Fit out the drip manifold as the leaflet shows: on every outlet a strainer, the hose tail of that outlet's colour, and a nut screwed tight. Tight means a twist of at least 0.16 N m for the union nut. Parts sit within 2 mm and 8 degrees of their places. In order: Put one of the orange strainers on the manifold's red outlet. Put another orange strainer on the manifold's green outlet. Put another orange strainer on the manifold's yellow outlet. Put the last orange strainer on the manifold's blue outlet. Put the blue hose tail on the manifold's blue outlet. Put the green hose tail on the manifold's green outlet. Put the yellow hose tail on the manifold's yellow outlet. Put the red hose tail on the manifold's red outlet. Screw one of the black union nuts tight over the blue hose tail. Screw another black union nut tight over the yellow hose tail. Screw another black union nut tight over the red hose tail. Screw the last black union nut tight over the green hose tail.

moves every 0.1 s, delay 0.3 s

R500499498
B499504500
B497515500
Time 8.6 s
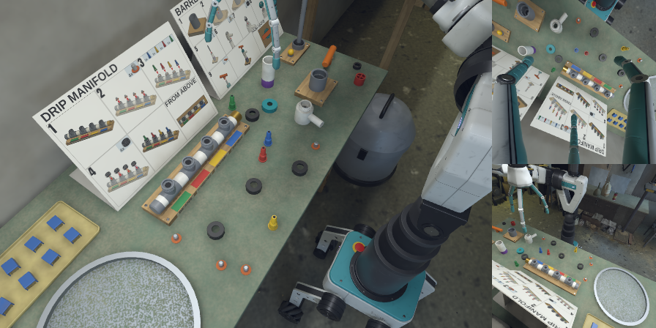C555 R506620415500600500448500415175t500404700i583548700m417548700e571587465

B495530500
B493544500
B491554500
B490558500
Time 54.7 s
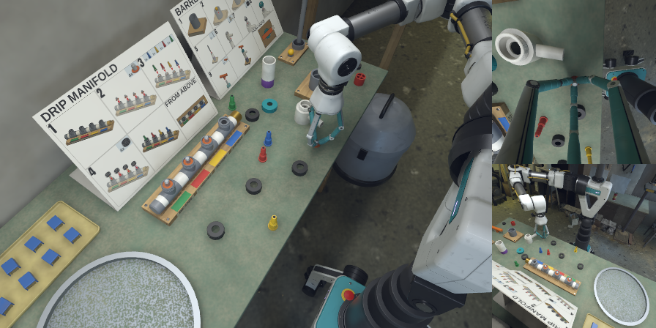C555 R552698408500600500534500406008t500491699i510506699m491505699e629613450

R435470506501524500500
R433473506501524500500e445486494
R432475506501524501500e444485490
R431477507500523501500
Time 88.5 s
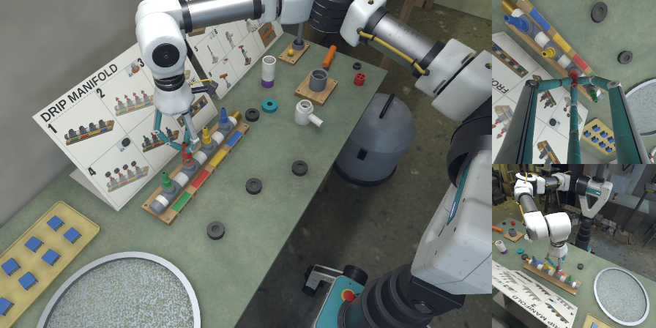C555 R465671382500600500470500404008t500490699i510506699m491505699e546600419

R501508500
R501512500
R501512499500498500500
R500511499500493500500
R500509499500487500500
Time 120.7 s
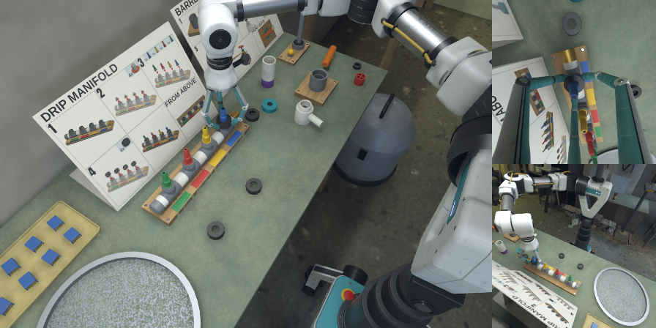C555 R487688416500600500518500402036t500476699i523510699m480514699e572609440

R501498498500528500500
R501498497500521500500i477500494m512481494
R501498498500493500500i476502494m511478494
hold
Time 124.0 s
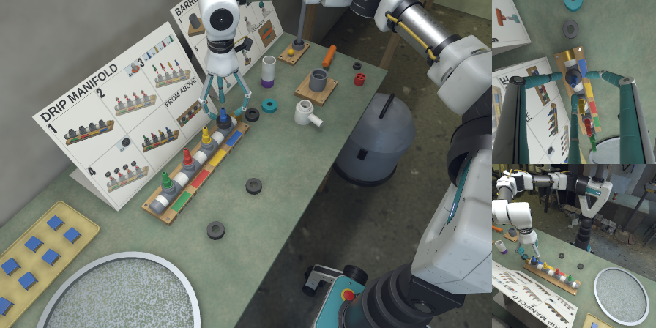C555 R488676417499600500520500402055t500466699i530517699m471518700e574606441

R534540534500445500500e538519515
R530547529500445499500
R525548524501446499500
R519543518501452500500
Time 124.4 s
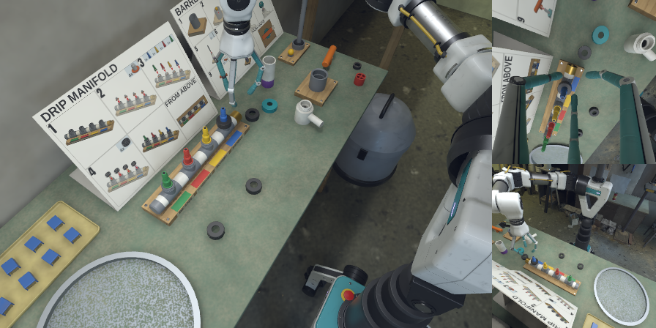C555 R496672426499600500574501433056t500466699i530517699m471518700e584605445

R513536512501461500500
R508526506500475500500
R504518502
hold
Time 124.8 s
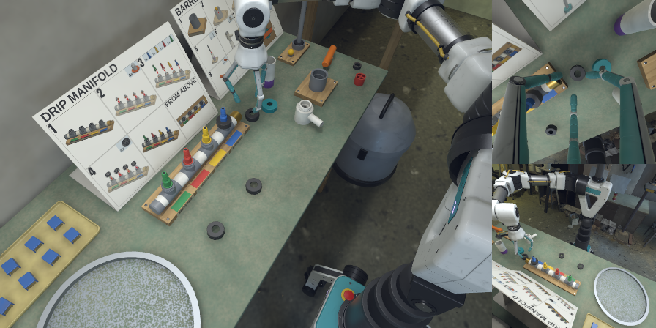C555 R506689436500600500600500494056t500466699i530517699m470517700e593612448

hold
hold
hold
R500506498
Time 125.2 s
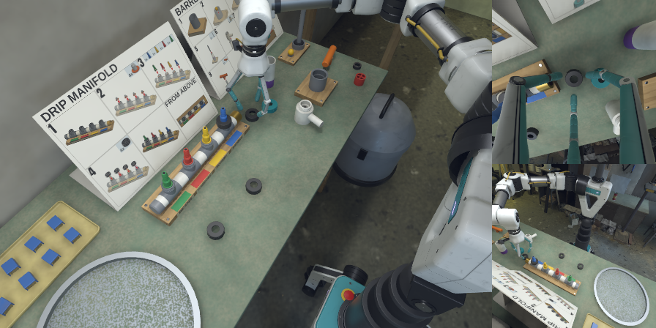C555 R507695438500600500600500510056t500466699i530517699m470517700e595615449

R501512498
R501517498
R501516498
R500513498
R500509499
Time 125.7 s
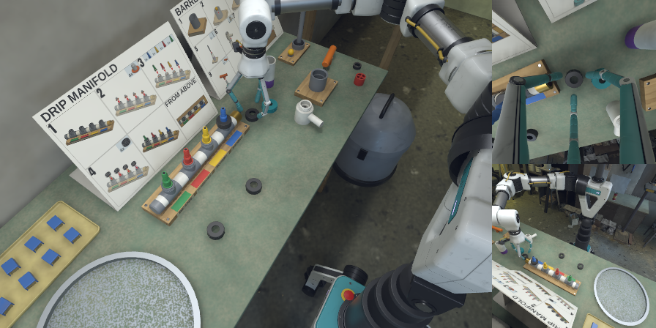C555 R507697437500600500600500510056t500466699i530517699m470517700e595616449

R500505499
hold
hold
hold
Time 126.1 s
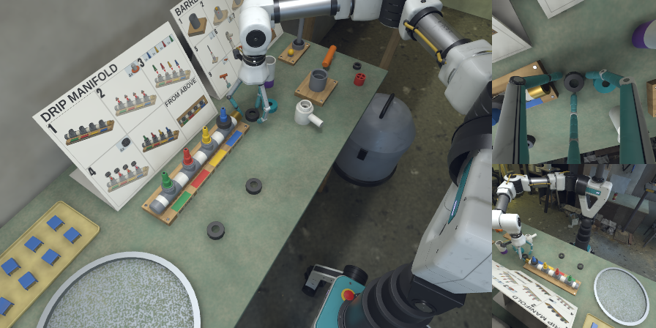C555 R507702437500600500600500510056t500466699i530517699m470517700e595618449

R500499499500498500500t500502501i498499501m503499500
R500499499500497500500t500504501i496498501m505498500
R500498498500496500500t500505500i496498500m505497500
R500498498500496500500t500506500i495497500m505497500
R501498498500495500500t500506500i495497500m505497500
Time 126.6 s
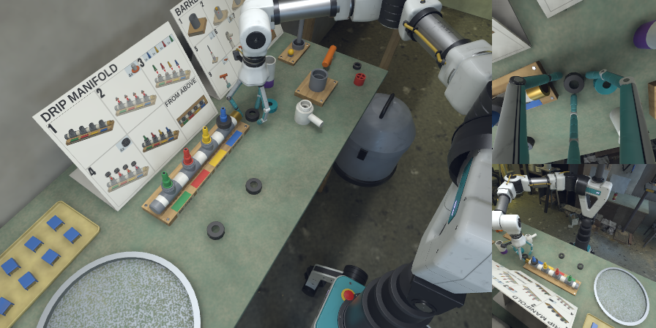C555 R507703437500600500599500510055t500466699i530517699m471517700e595619449

R501497499500494500500t500506500i495498500m505497500
R501492499500489500500t500501500i499500500m501499500
R500485499501483500500t500506498i493496498m507496498
R500473499501475500500t500511496i486491495m514492495
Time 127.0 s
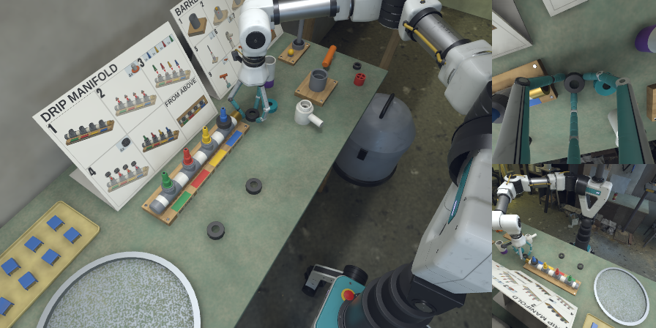C555 R507703437500600500599500514042t500473700i525514700m477513700e595619449

R500462498500468500500t500515495i481488493m519489493e503484501
R500450498500464500500i482489494
R499440497500463500500t500513497
R496435493500462500500
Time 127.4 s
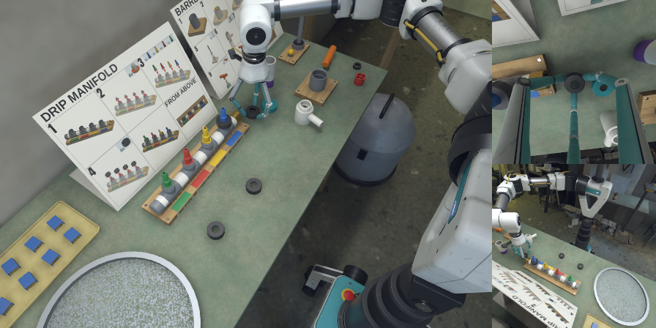C555 R507699437500600500595500532037t500476699i523513700m478513700e595617449

R493433489500462500500
R489435484500462499500
R485436480500462499500
R482439475500462499500e475474489
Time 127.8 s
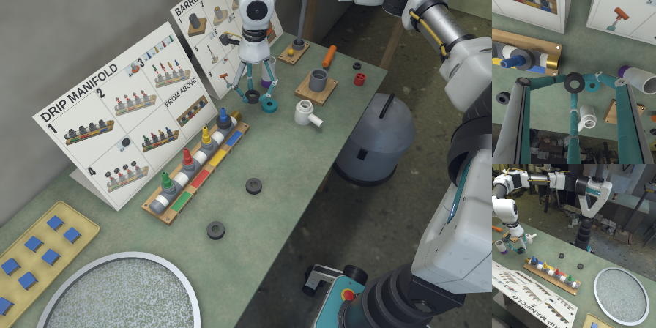C555 R507681437500600500573500568036t500476699i522513699m479512699e595610449

R479441472500462500500e472474487
R476443469500462500500e470473484
R474446466500462500500
R470451463501462500500
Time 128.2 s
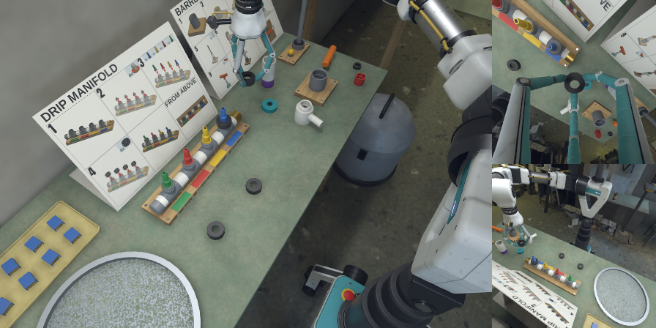C555 R503663432500600500542500591036t500476699i522513699m479512699e589601446

R468457459501462500500e461472473
R465468455501462500500e461475471
R463480453500462500500e460482470
R465504456500462500500
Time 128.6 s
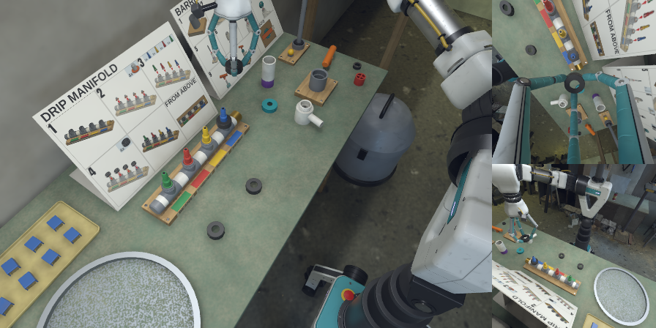C555 R494642421500600500493500600036t500476699i522513699m479512699e577592440

R470528463500462500500
R479548474500462500500
R488558484500462501500
R495560492500462501500
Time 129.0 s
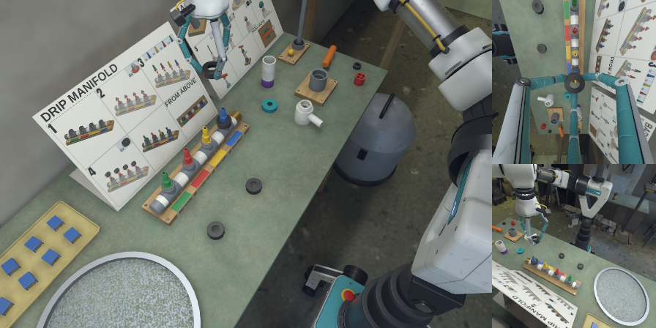C555 R482635406500600500451500587036t500476699i522513699m479512699e564585430

R499558496500463501500
R500550498500467500500m519491494
R500541498500473500500
R501528498500482500500
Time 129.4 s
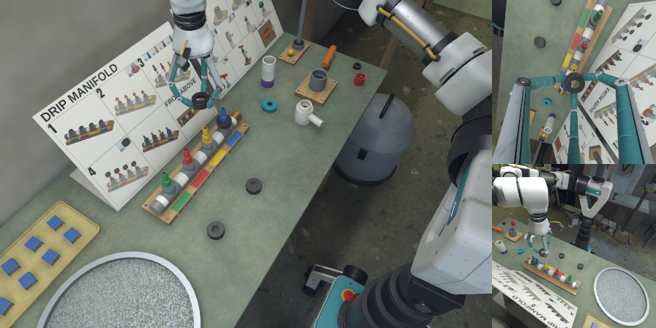C555 R476650399500600500421500562036t500476699i522513699m479512699e559594429

R501518499
R501508499
hold
R500500498
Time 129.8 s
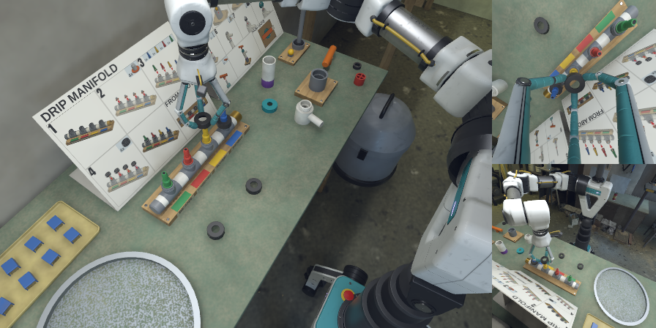C555 R476668399500600500404500527036t500477699i523513699m479513699e559602431

hold
hold
R501506499
R502513499
R502521499t500512497i481490494m518489494
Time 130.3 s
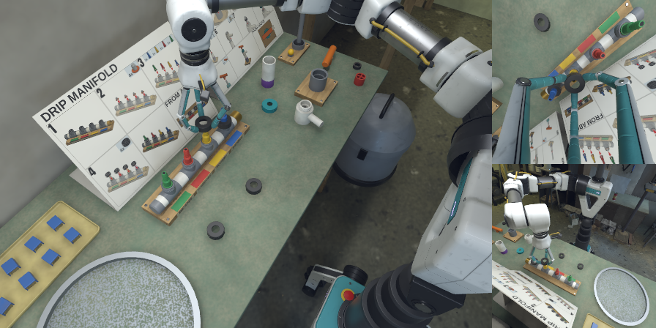C555 R476670399500600500403500525036t500477699i523513699m479513699e559604431

R501524499
R501525499
R501524499
R501521499
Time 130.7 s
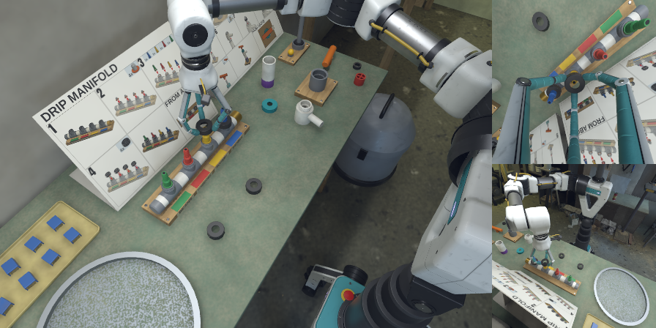C555 R476674399500600500403500525036t500477699i522513699m479513699e559606431

R500517499
R500513498
R500508498e501502501
R501504498
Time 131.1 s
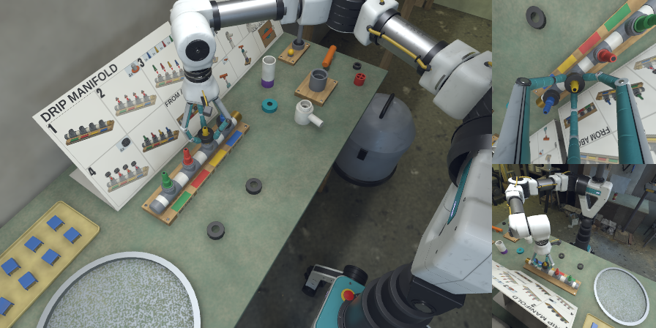C555 R476682399500600500403500525036t500477699i522513699m479512699e559610432

hold
hold
hold
R500500499500513500500m519491494
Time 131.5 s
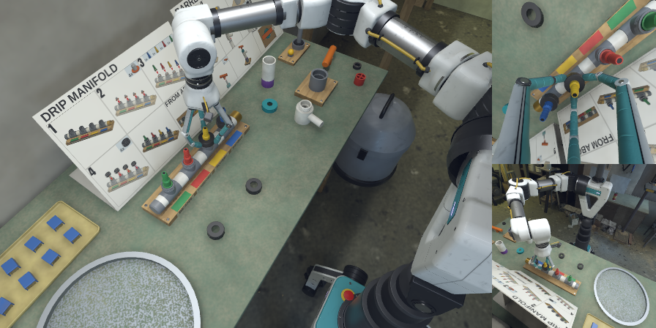C555 R476686399500600500403500525036t500476699i522513699m479512699e559611432

R500500498500527500500
R500500498500546500500
R500500498500560500500
R499500498500570500500
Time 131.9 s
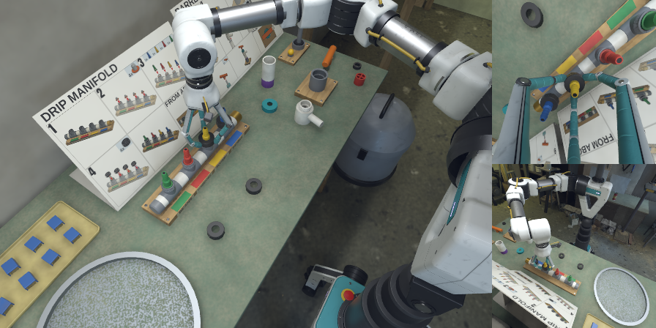C555 R476686399500600500404500527036t500476699i522513699m479512699e559611432

R499500499500574500500
R499500499500575501500
R499500499500575501500e500499500
R499500499500575501500
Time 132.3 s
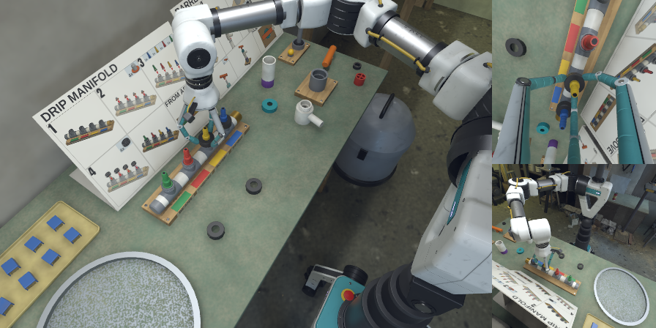C555 R476686399500600500437500578036t500476699i522513699m479513699e559611432

R499500499500575500500
R499500499500575500500
R500500499500575500500
R500500499500575501500e500497500
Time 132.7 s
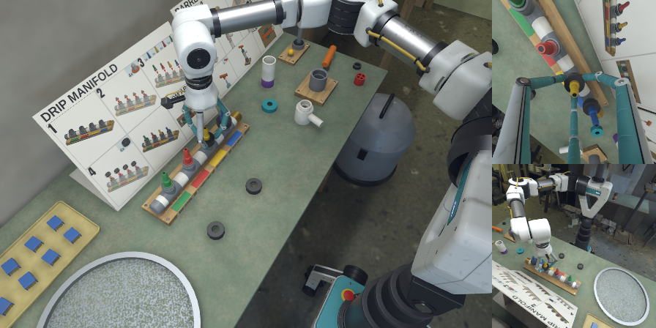C555 R476686399500600500507500600036t500476699i522513699m479513699e559610432

R500500499500576501500
R500500499500576500500
R500500499500575500500
R500500499500575500500
